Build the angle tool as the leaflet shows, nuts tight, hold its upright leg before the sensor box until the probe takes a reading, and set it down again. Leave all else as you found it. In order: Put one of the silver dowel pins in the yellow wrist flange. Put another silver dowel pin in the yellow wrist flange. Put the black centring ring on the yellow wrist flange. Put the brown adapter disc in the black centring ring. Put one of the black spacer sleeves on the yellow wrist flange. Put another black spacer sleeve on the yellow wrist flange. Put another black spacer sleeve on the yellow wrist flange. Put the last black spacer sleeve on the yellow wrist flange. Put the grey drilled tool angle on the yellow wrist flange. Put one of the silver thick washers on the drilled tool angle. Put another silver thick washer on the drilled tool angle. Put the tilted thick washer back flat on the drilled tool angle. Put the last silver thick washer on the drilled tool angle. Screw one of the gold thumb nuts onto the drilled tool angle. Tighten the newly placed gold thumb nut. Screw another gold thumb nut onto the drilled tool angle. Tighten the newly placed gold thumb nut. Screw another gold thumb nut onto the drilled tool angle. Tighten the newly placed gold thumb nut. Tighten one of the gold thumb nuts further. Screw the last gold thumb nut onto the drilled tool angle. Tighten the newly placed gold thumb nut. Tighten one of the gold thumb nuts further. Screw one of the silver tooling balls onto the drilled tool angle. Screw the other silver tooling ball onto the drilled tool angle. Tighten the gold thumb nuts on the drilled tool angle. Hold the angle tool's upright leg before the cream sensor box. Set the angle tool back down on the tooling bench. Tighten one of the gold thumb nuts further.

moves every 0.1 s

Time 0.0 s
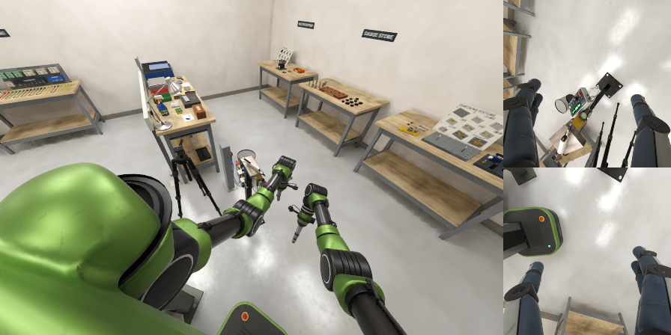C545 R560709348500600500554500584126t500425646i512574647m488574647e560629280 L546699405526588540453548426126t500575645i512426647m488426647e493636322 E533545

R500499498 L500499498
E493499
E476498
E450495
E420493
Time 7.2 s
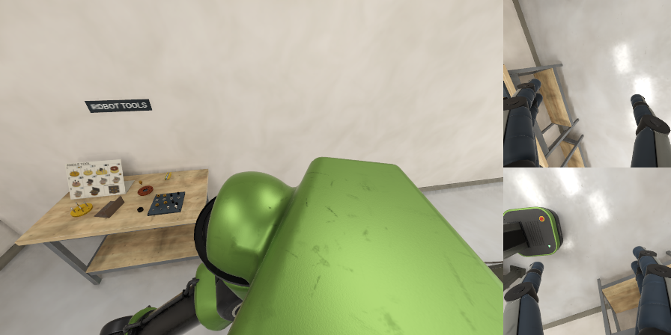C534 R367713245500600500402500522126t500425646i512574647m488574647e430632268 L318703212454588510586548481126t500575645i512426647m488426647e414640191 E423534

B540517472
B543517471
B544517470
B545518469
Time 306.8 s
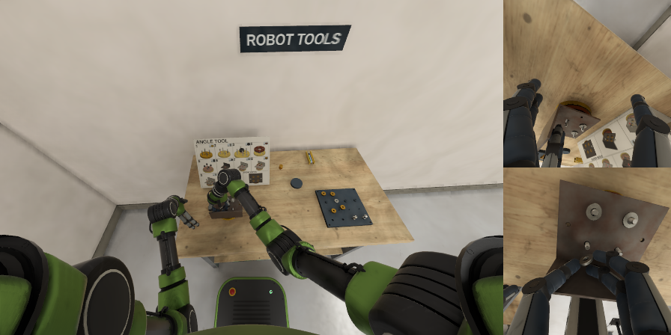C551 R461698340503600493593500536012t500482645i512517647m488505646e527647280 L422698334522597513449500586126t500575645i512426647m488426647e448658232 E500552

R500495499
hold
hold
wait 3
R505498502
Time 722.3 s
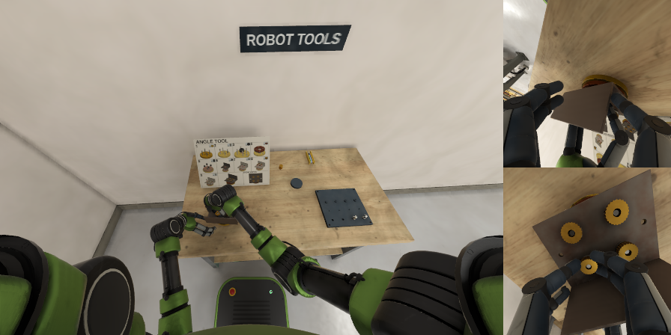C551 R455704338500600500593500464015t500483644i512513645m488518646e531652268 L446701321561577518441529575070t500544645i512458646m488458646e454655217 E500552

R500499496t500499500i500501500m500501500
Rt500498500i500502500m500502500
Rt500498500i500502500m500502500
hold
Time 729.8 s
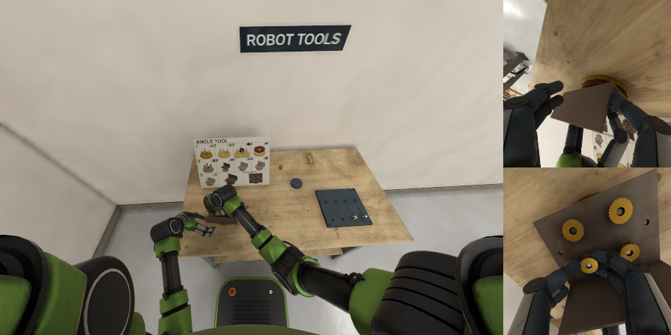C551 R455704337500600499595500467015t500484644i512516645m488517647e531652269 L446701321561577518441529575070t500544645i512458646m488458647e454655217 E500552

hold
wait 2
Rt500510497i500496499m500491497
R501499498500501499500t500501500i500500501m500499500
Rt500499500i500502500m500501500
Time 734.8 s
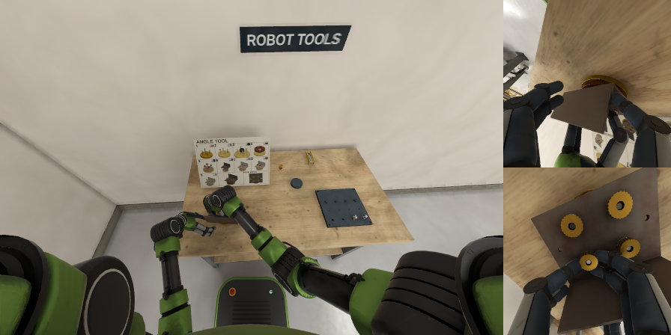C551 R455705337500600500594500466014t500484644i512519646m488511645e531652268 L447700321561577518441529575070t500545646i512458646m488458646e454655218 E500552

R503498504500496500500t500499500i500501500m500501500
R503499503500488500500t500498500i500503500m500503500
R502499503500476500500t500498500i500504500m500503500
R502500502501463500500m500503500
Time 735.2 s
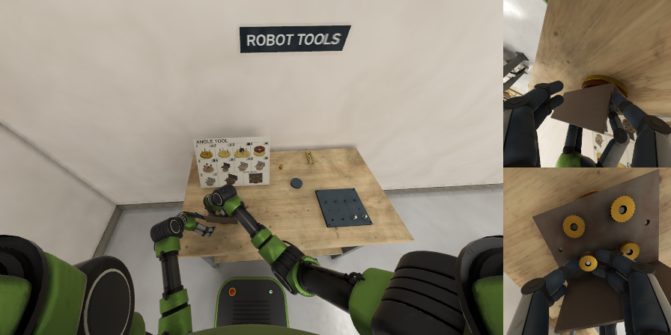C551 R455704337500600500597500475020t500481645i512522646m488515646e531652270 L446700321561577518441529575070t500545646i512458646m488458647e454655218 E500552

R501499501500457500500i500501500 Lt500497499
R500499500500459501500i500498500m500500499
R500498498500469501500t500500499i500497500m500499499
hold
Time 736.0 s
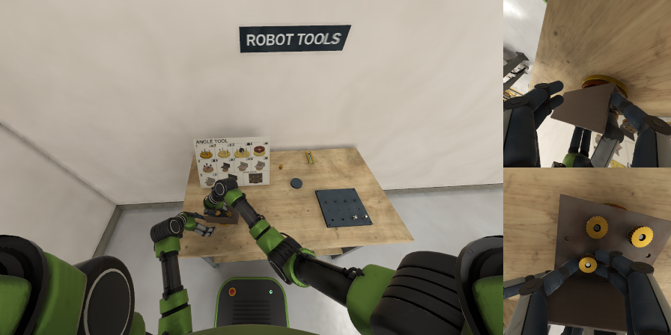C551 R455704337500600500597500524022t500480644i512520646m488517646e528649275 L446701321561577518441529575069t500544645i512458646m488458646e454655217 E500552

Rm500497499
Rm500496499
Rt500501502i500497501m500501501 Lt500498501
Ri500496501m500502501
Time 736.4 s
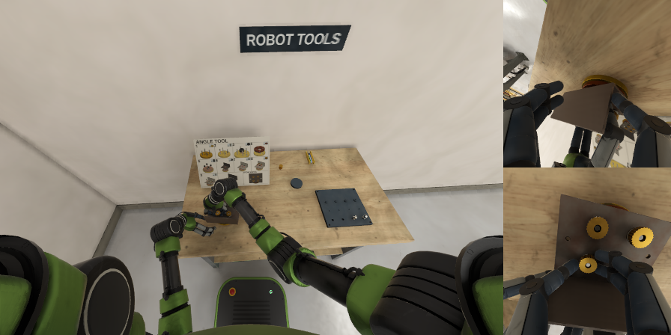C551 R455704337500600500597500524021t500480645i512519647m488518646e528649275 L446701321561577518441529575070t500544646i512458646m488458647e454655217 E500552

Rt500502501i500496500
Rt500505500i500494500
R501499499500501500500t500506500i500499500
R501499499500506500500t500506498i500495498m500495499
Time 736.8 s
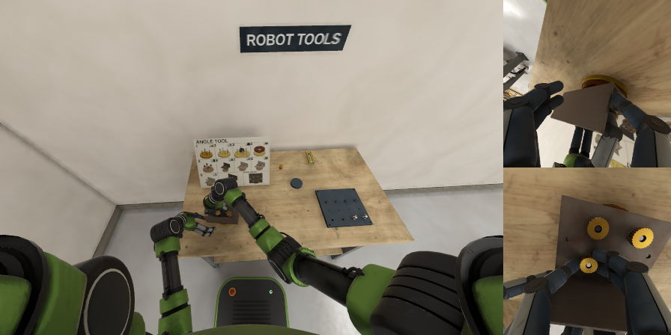C551 R455704337500600500597500524018t500483646i512517647m488519647e528649275 L446700321561577518441529575069t500544646i512458646m488458646e454655217 E500552

R501499499500511500500t500518491i500485493m500485494
R501499499500517500500t500529483i500475488m500475489
R501499499500520500500t500532480i500473486m500473487 Lt500498499
R501498499500522500500t500531481i500473487
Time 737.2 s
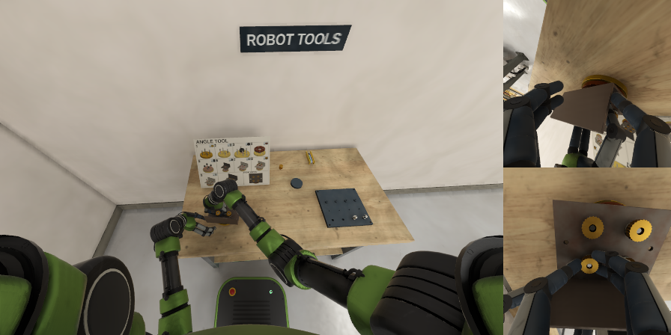C551 R455704337500600500600500507014t500485644i512515646m488517646e529650273 L446700321561577518441529575069t500544646i512458646m488458646e454655217 E500552

R501498499500523500500t500530482
R502498499500522500500m500473487
R502498498500520501500i500476488m500472487
R501498497501514501500
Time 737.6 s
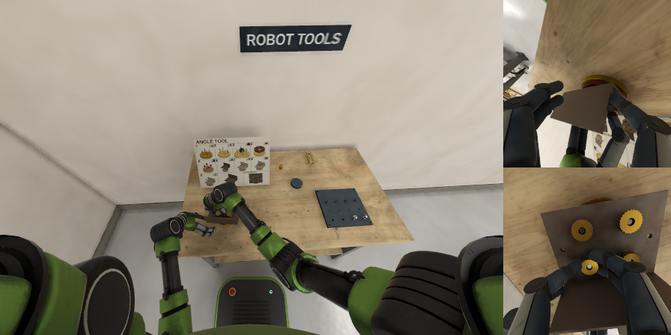C551 R455704338500600500599500484013t500485644i512512645m488518646e530651271 L446701321561577518441529575069t500543645i512458646m488458646e454655217 E500552

Ri500479489
R501498497500504500500
Rm500470486
Lt500500501
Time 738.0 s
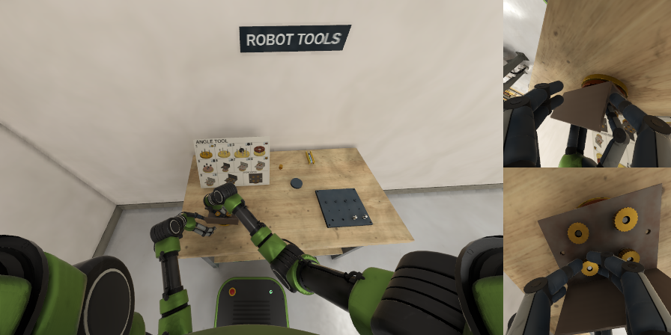C551 R455704338500600500598500479011t500486644i512508644m488519646e530652270 L446701321561577518441529575068t500542645i512458646m488458646e454655217 E500552

Ri500485493m500468485 Lt500501500
hold
Lt500501500
R501498496t500516493i500492497m500483494
R501498495t500499500i500500499m500499500
R501499494500496500500t500499500i500501500m500501500
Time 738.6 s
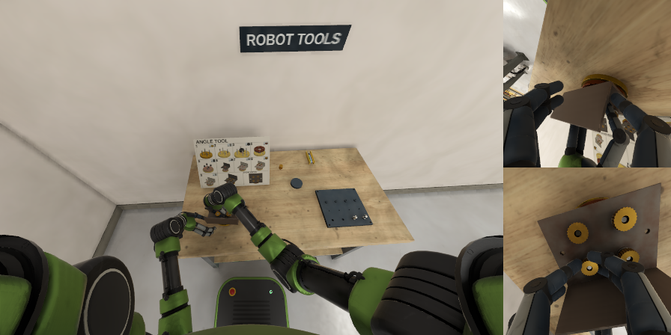C551 R455704338500600500598500479014t500484644i512509645m488520647e530652270 L446701321561577518441529575069t500544645i512458646m488458646e454655217 E500552

R501499494500490500500t500498500i500502500m500502500
R500499494500481500500t500498500i500503500m500503500
R500499495500472500500
R500499496500468500500t500499499i500502499
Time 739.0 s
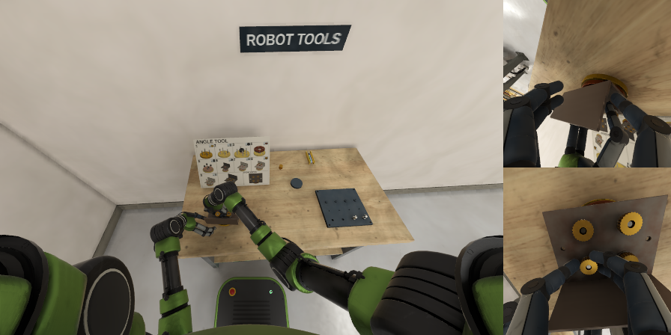C551 R455704337501600500600499494019t500481644i512512645m488523647e530651271 L446701321561577518441529575069t500544645i512458646m488458647e454655217 E500552

R501499496500469500500i500501499m500499500
R501499496500477501500
R501499497499486501500
hold
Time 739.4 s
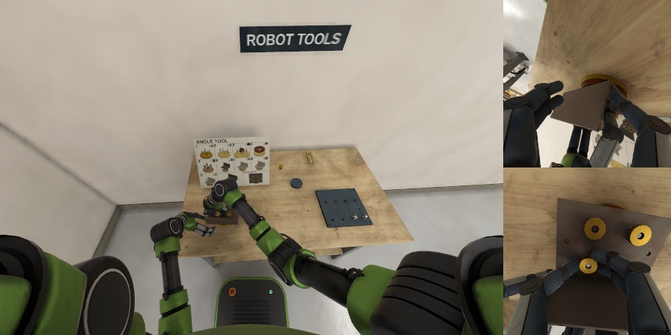C551 R455704336500600500597500523021t500481644i512515645m488522647e528650274 L446701321561577518441529575069t500544645i512458646m488458647e454655217 E500552

hold
Ri500497499
Rt500501500i500496499
Rt500496502i500504502m500495500
Rm500494500
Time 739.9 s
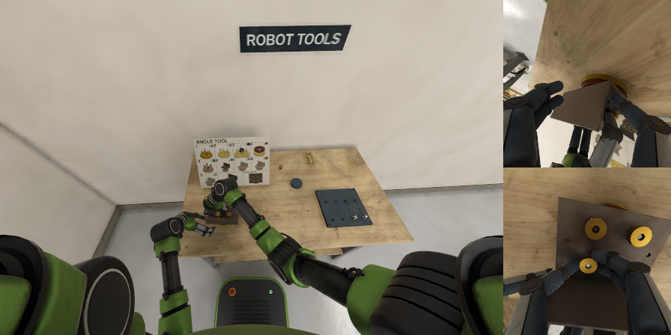C551 R455704336500600500597500524021t500480644i512515645m488521647e528649275 L446701321561577518441529575069t500544645i512458646m488458646e454655217 E500552

R501499498500501500500m500494500
R501499499501506500500t500506498i500496499m500496498
R501499500501512500500t500520492i500485495m500486494
R501499500500517500500t500530485i500476490m500477489
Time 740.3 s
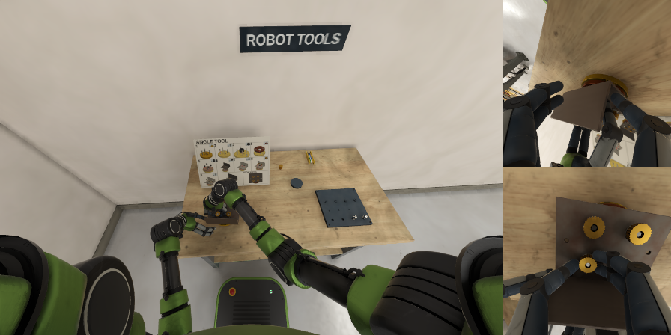C551 R455704336500600500598500520017t500482644i512516646m488516646e528650274 L446700321561577518441529575069t500544645i512458646m488458646e454655217 E500552

R500499500500520500500i500477489m500477489
R501498500500522500500t500525487i500480490m500479490
R501498500500523500500t500527486i500478490m500477489
R501498500500522500500i500479490
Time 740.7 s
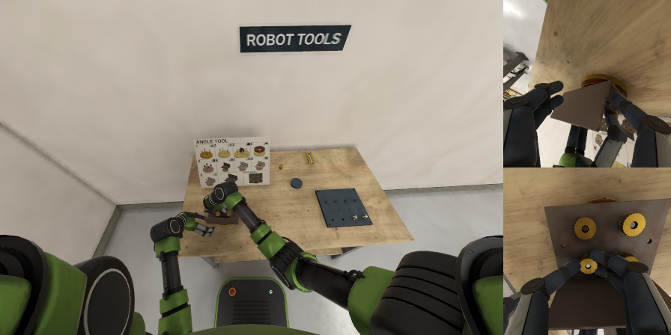C551 R455704337500600500600500497014t500483643i512513645m488516646e530651271 L446701321561577518441529575069t500544645i512458646m488458646e454655217 E500552

R500498499500520500500i500481491
R500498499501514500500t500526486
hold
Rt500525487i500484492m500474488
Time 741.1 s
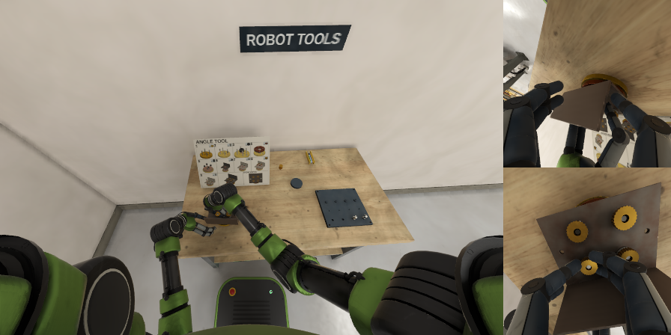C551 R455704337501600500598499480013t500484643i512510644m488518646e530652269 L446701321561577518441529575069t500544645i512458646m488458646e454655217 E500552

hold
Ri500487494
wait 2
R500500496t500513495i500493497m500486495
R500501495500498501500t500499500i500499500m500499500
R500501495500489501500t500498500i500501500m500501500
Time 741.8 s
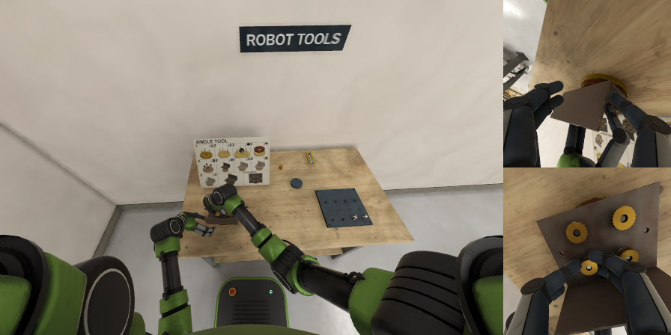C551 R455704337500600500598500479014t500483643i512510645m488519646e530652269 L446701321561577518441529575069t500544645i512458646m488458646e454655217 E500552

R500501495499479500500t500498500i500502500m500501500
R500501495499471500500m500501500
R500501495499468500500
R500501496500475500500
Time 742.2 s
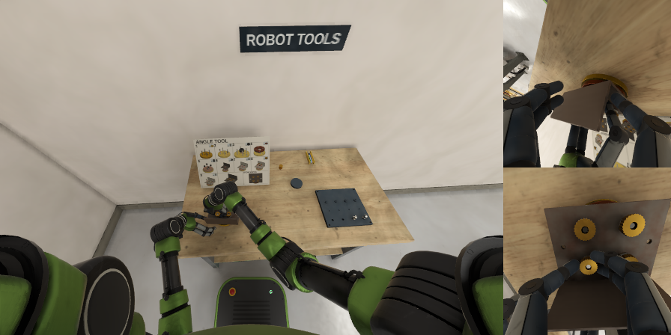C551 R455704337500600500600500504019t500481643i512513645m488520646e529651272 L446701321561577518441529575069t500544645i512458646m488458646e454655217 E500552

Ri500498499
hold
R501500497
Rt500501499i500496498
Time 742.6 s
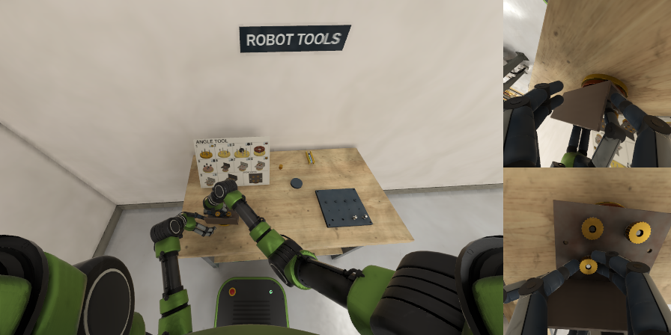C551 R455705336500600501599499517019t500481643i512514644m488520646e528650273 L446701321561577518441529575069t500544645i512458646m488458646e454655217 E500552

hold
Rt500496501i500505500m500504500
R501500496t500493502i500509501
R501500496499498500500t500491502i500511502
R501499497500495500500t500497501i500509501m500502500
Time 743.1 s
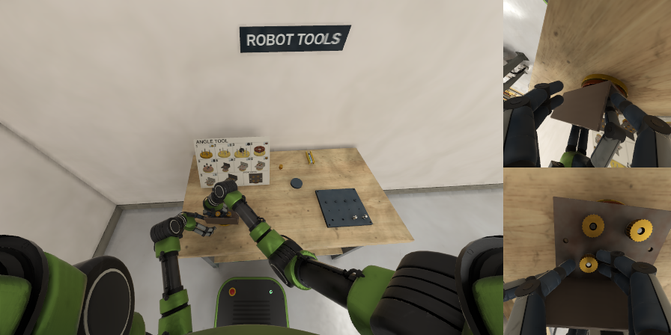C551 R455705336500600500598500518033t500474645i512523646m488523646e529650273 L446700321561577518441529575069t500544645i512458646m488458647e454655217 E500552

R501499499500493500500t500499501i500504501m500502500
R501499499500491500500i500501501
R501499500500492501500m500503501
hold
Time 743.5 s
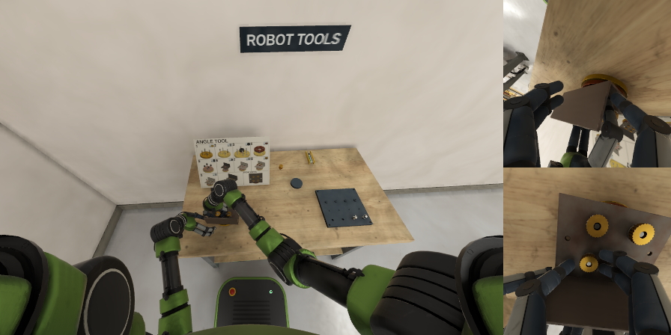C551 R455704336500600500597500526034t500474645i512526647m488524647e528649274 L446701321561577518441529575069t500544645i512458646m488458646e454655217 E500552

R501500499
R501500499500499500500
Rm500502500
hold
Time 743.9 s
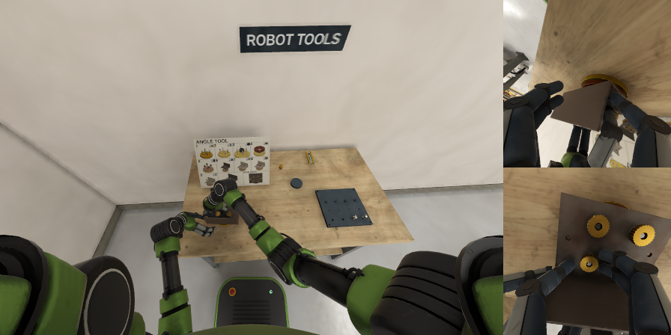C551 R455704336500600500596500527034t500474645i512525647m488525647e528649275 L446701321561577518441529575069t500544645i512458646m488458646e454655218 E500552

hold
R501501500
R502501500
Rm500503500
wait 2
Rt500505500i500495500m500497501
hold
Rt500505500i500495500m500496500
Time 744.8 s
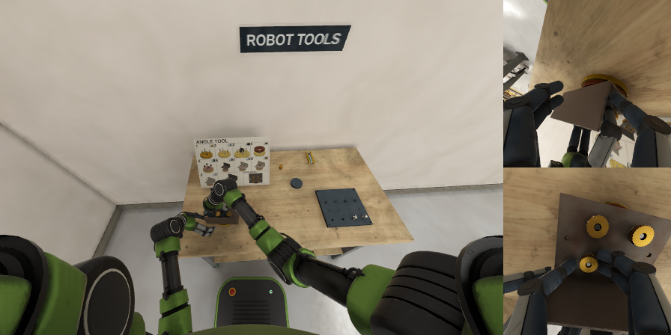C551 R455705336501600500596499527028t500477645i512522647m488522647e528649275 L446701321561577518441529575069t500544645i512458646m488458646e454655218 E500552

R501501499t500505500i500495500m500495500
Rt500505500i500495500m500495500
Rt500505500i500495500m500495500
Rt500499500i500498500m500495500
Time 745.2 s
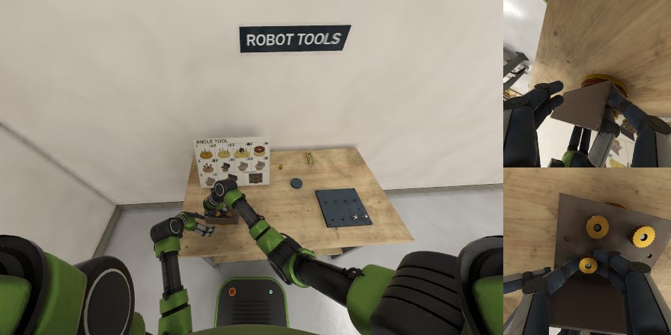C551 R455705336500600500596500527019t500481646i512518647m488517647e528649275 L446700321561577518441529575069t500544645i512458646m488458647e454655217 E500552

Rt500504499i500496499m500497499
Rt500513494i500490496m500491496
Rt500521491i500484494m500485494
R500499499500503500500t500517493i500487495m500489495
R501499499500507500500m500489496
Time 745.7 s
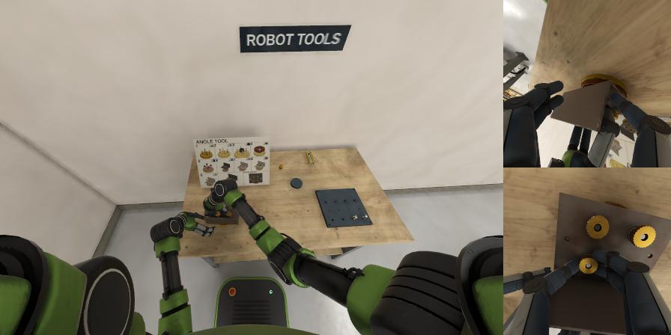C551 R455705336500600500596500527016t500483645i512516646m488515646e528649275 L446701321561577518441529575069t500544645i512458646m488458646e454655217 E500552

R501499499500511500500t500515494
R501499498500514500500
R501499499500516500500t500516493i500487495m500488495
R501499499500517500500t500518492i500485494m500486495
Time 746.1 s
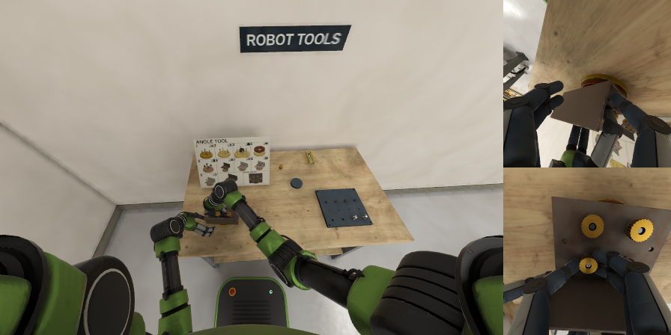C551 R455705336501600500599499514015t500483645i512516646m488515646e529650273 L446700321561577518441529575069t500544645i512458646m488458646e454655217 E500552

R501499499500517501500t500521491i500483493m500485494
R501498500500516501500t500522490i500482493m500484494
R501498500500513501500
R501498500501509500500
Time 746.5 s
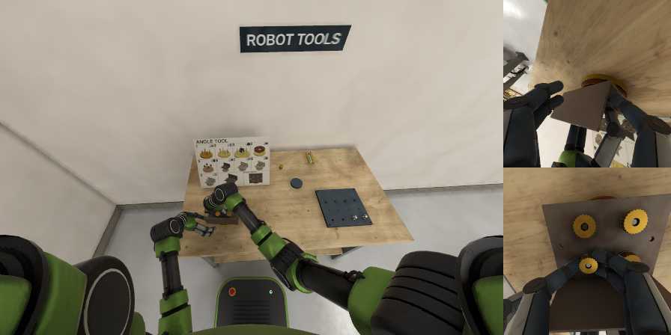C551 R455705336500600499600500497015t500483645i512516646m488515646e530651271 L446701321561577518441529575069t500544645i512458646m488458646e454655217 E500552

hold
hold
R501499498500501500500
hold
Rt500521490i500484493m500482492
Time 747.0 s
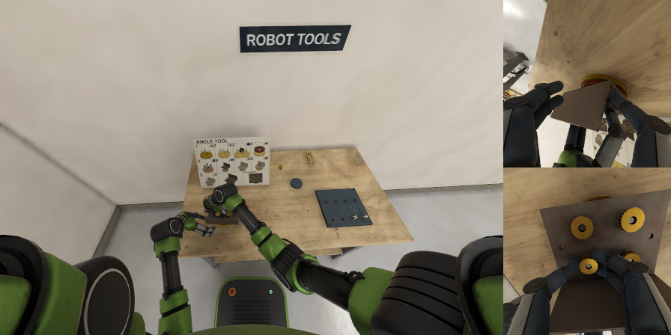C551 R455705336500600500600500493015t500483645i512515646m488516646e530651270 L446701321561577518441529575069t500544645i512458646m488458646e454655217 E500552

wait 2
R502499498500503500500
R502499498500505500500
R501499498500507500500
R501499498500507500500
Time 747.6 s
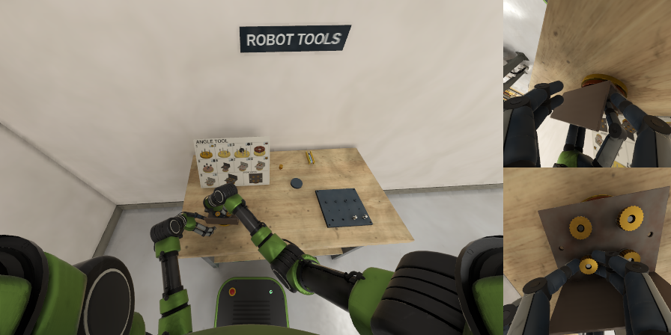C551 R455705336500600500599500490015t500483645i512515646m488516646e531652270 L446701321561577518441529575069t500544645i512458646m488458646e454655217 E500552

R501499498500508500500
R501499498500507500500
R501499498500506500500
hold
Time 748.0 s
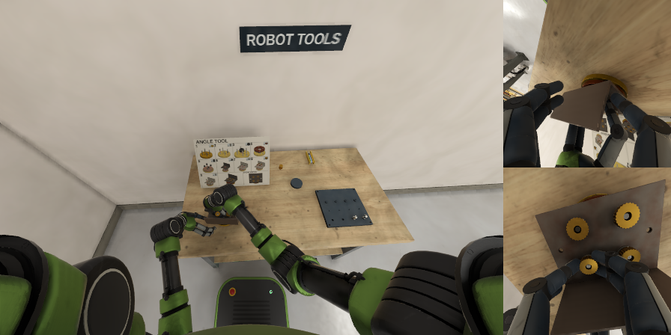C551 R455705336501600500598499482015t500484644i512515646m488516646e531652269 L446701321561577518441529575069t500544645i512458646m488458646e454655217 E500552

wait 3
Rt500529484i500478490m500474488
Rt500531483i500477489m500473487
R501499497500503500500t500531482m500472486
R501499498500506501500i500476488
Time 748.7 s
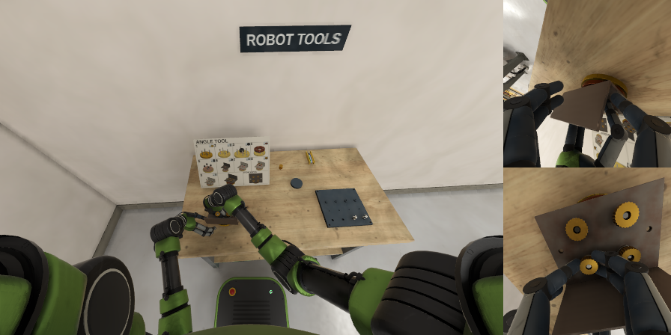C551 R455705336501600500598499481014t500484644i512514646m488516646e531652269 L446701321561577518441529575069t500544645i512458646m488458646e454655217 E500552

R501499498500509501500
R501499498500510501500
R501499498500510500500
R501499499500510500500
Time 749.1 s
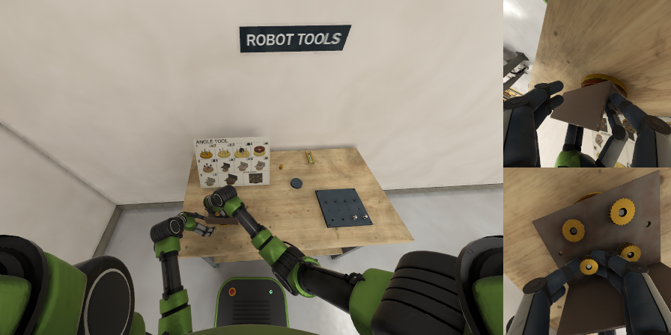C551 R455705336500600500596500472014t500484644i512514646m488516646e531652268 L446701321561577518441529575069t500544645i512458646m488458646e454655217 E500552

hold
hold
hold
hold
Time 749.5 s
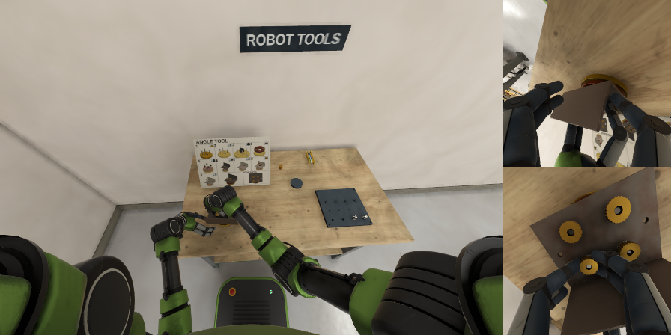C551 R455705336500600500594500467014t500484644i512514646m488516646e531652268 L446701321561577518441529575069t500544645i512458646m488458646e454655217 E500552

R501498498t500524488i500482492m500478490
R501498498500500500500t500508497i500494498m500492498
R501498498500493500500t500499500i500501500m500501500
R501498498500485500500t500498500i500502500m500502500
R501498497500472500500t500498500i500503500m500503500
R501499497500462500500t500497500i500504500m500504500
